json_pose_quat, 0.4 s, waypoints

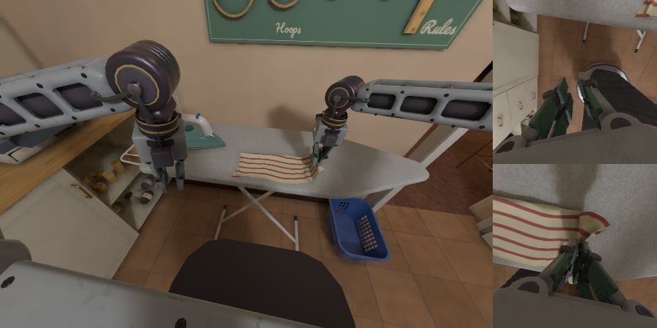R 564 -163 942, -1 0 -100, -5 -100 0, 5. L 319 231 1042, -2 18 -98, 45 -88 -17, 20. Camera 103 14 1346, 69 12 -71, 17 -99 0
{"right": {"position": [0.564, -0.163, 0.942], "rotation": [0.001, -1.000, 0.027, 0.003], "gripper": 0.005}, "left": {"position": [0.319, 0.231, 1.042], "rotation": [0.089, -0.968, -0.233, -0.010], "gripper": 0.020}}

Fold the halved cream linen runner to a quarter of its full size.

{"right": {"position": [0.560, -0.107, 1.001], "rotation": [-0.048, -0.998, 0.032, 0.005], "gripper": 0.006}}
